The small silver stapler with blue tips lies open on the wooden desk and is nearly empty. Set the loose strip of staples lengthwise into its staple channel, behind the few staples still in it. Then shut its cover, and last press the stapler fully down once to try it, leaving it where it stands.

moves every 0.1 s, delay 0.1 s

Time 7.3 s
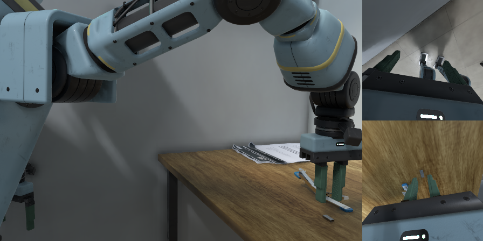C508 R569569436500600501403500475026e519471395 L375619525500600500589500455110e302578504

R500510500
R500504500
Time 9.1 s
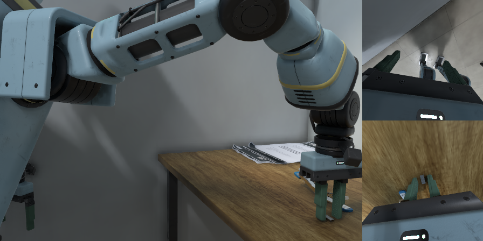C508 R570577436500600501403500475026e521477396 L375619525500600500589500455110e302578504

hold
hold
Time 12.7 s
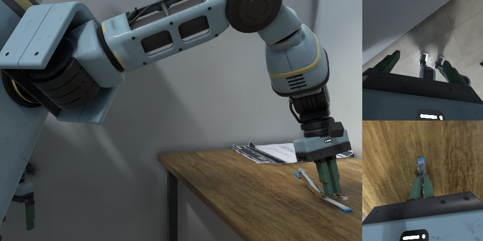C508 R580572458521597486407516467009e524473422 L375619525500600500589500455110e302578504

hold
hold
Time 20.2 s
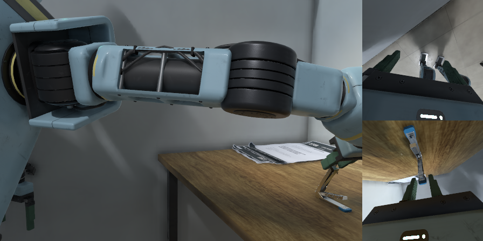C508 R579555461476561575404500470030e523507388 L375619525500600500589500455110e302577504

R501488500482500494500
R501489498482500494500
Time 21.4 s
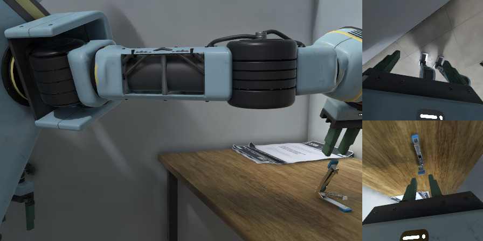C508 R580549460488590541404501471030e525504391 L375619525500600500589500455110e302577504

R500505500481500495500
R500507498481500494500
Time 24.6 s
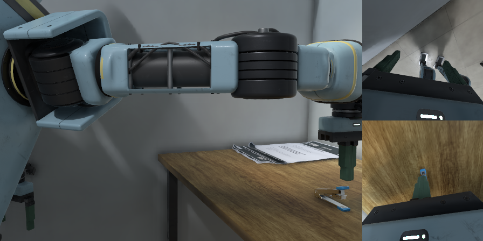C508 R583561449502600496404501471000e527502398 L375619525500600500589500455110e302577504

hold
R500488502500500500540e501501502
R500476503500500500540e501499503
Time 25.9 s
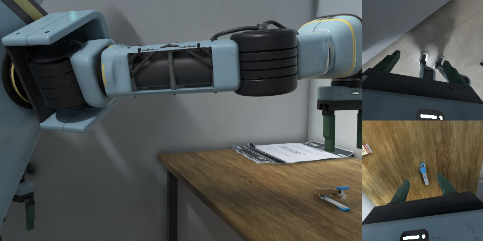C508 R582545451502600495404500471069e528500400 L375619525500600500589500455110e302578504

hold
hold
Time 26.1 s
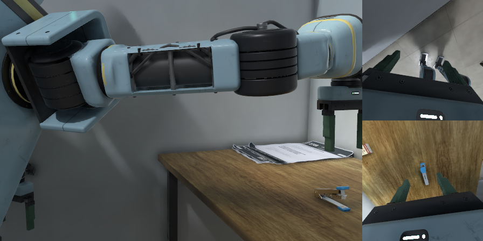C508 R582545451502600495404500471069e528500400 L375619525500600500589500455110e302578504

hold
hold
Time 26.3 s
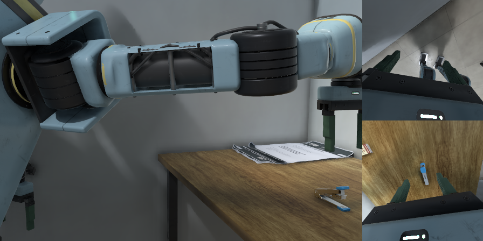C508 R582545451502600495404500471069e528500400 L375619525500600500589500455110e302578504

done
